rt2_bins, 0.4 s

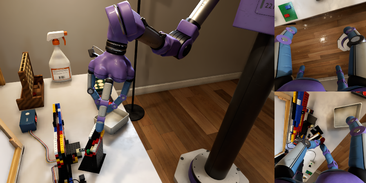R 695 -349 188, 25 -2 -97, -59 79 -17, 1, tips 0 -10 179, 117 0 176, 0 11 179, -117 0 176. L 736 258 256, 0 0 -100, 0 -100 0, 195, tips 0 110 179, 110 0 179, 0 -110 179, -110 0 179. Camera 1049 19 590, -68 -48 -56, -61 79 6

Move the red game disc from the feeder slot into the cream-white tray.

0 79 96 102 84 144 154 254 128 128 128 128 128 128 128 128 128 128 128 128 128 128 128 128 128 128 0 128 128 128 128 128 128 128 128 128 128 128 128
